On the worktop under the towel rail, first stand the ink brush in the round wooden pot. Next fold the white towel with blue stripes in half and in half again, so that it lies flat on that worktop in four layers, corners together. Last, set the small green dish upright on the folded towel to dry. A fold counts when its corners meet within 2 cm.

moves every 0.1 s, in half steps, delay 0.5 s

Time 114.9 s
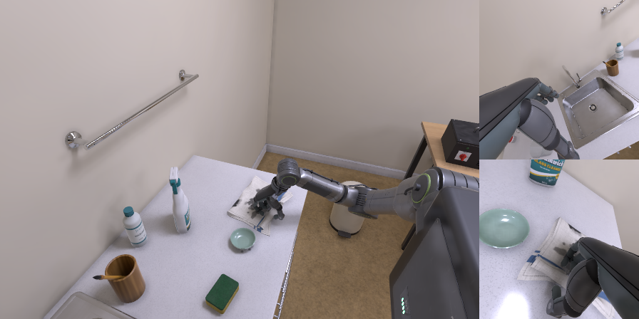C536 R527703428524596483421529554028t520524628i519588629m507552589r488548578l475546571e614677424 L464577227500600500594500465114t518513647i525376648m505376649r485375645l467377622e546522152

R508478495
R511480493
R512482491
R512484491
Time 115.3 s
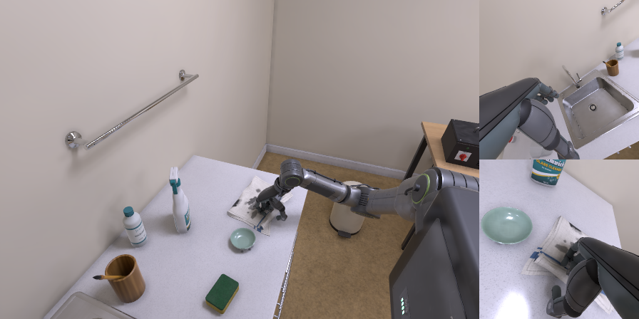C536 R530701426524596484421529554028t520524628i519588629m507552589r488548578l475546571e616677424 L463577227500600500594500465114t518513647i525376648m505376649r485375645l467377622e546522153

R512486491
hold
hold
hold
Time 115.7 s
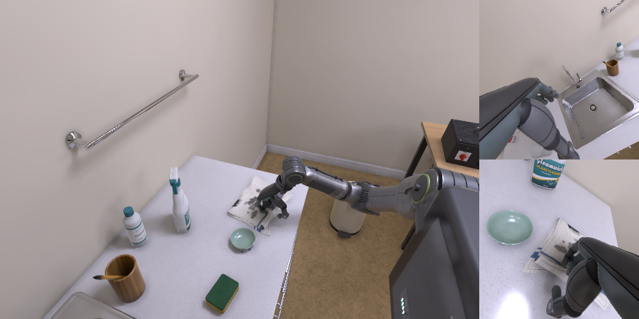C536 R531698425524596484421529554028t520524628i519588629m507552589r488548578l475546571e616674426 L463577227500600500594500465114t518513647i525376648m505376649r485375645l467377622e546522153

hold
hold
hold
R503490499
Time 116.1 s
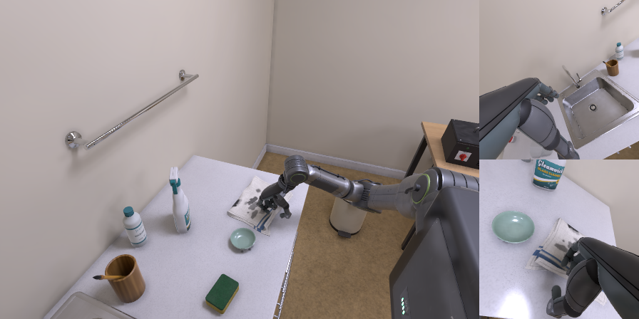C536 R532696424524596484421529554028t520524628i519588629m507552589r488548578l475546571e618673427 L464577227500600500594500465114t518513647i525376648m505376649r485375645l467377622e546522153

R502482501500502500500
R499470513502508501500
R495466527503516502500
R491464555507530504500
R485470580509544508500
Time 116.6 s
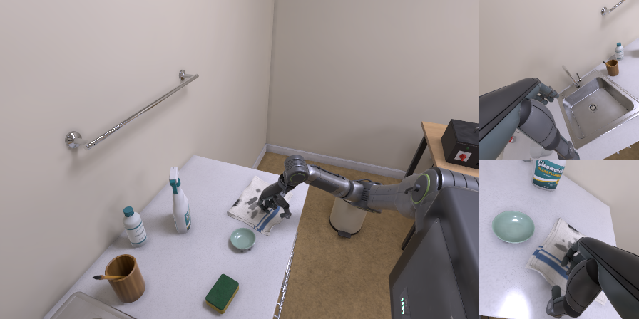C536 R532696424524596483421529554028t520524628i519588629m507552589r488548578l475546571e618673427 L463577227500600500594500465114t518513647i525376648m505376649r485375645l467377622e546522153

R480478607512560512500
R477488624515570514500
R474494633518574513500
R473496635520576514500
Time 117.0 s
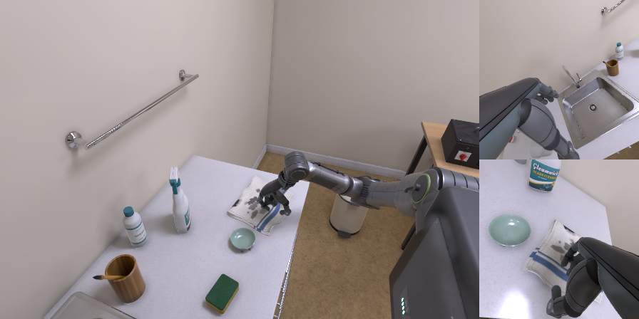C536 R532692426523596483423528558028t520524628i519588629m507552589r488548578l475546571e617670430 L463577227500600500594500465114t518513647i525376648m505376649r485375645l467377622e546522153

R471496634520578514500
R472496632520576514500
R474504622518572513500
R478512608516564512500
